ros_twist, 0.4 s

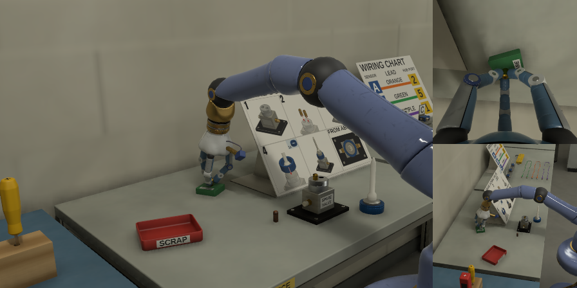R 688 -278 36, 25 -11 -96, 71 70 10, 7, tips 0 -12 147, 11 7 147, -8 5 146. Camera 57 733 443, 50 -83 -25, -86 -51 -4

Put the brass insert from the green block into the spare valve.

twist: {linear: {x: -0.042, y: 0.021, z: 0.090}, angular: {x: -0.03, y: -0.03, z: 0.04}}
gripper: {position: 0.000}
thumb: {thumb_x: 0.000, thumb_y: 0.000, thumb_z: 0.000}
index: {index_x: 0.002, index_y: -0.003, index_z: 0.000}
middle: {middle_x: 0.000, middle_y: 0.000, middle_z: 0.000}
